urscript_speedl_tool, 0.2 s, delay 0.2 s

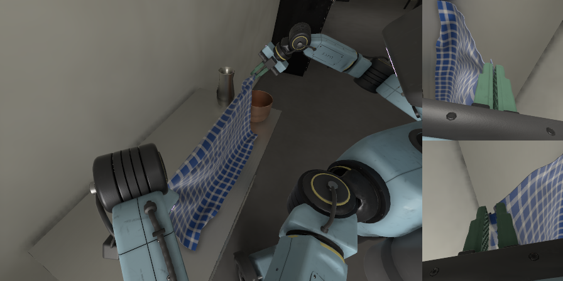R 184 394 752, -55 78 29, 69 62 -36, 12. L -137 390 187, -20 93 30, -85 -32 42, 2. Camera 743, -1 73 68, 100 1 0

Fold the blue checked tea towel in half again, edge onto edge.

speedl(in_tool([-0.001, -0.003, 0.081, 0.13, -0.02, 0.02]), a=5) # right
rq_move(241) # right
speedl(in_tool([0.014, 0.031, 0.080, -0.04, 0.04, -0.01]), a=5) # left
rq_move(251) # left
